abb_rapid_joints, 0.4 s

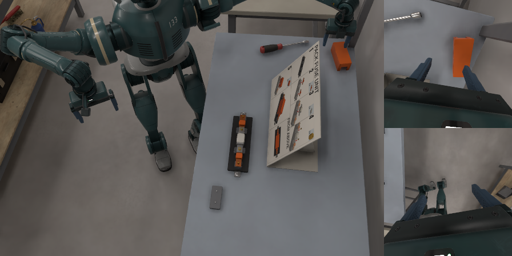R joints -17 129 39 106 -50 94 -144, 374 -297 333, 0 0 -100, 0 -100 0, 110. L joints 97 97 -97 66 -90 90 -63, 276 711 102, 0 -1 -100, 52 85 -1, 76. Torso joints 403. Base. Camera 1167 -175 1392, -50 12 -86, 36 93 -8
T_ROB_R: MoveAbsJ [-16.9,128.7,38.8,106.1,-49.8,93.6,-143.6], vmax, fine, tool0;
T_ROB_R: g_MoveTo 110.0;
T_ROB_L: MoveAbsJ [97.3,97.4,-97.4,65.6,-90.0,89.8,-63.0], vmax, fine, tool0;
T_ROB_L: g_MoveTo 75.9;
Set_torso [403.3];
Set_base [0.0,0.0,0.0];

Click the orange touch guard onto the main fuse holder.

T_ROB_L: MoveAbsJ [93.2,87.3,-99.9,47.0,-85.3,85.3,-58.6], vmax, fine, tool0;
Set_base [0.0,-0.1,0.0];
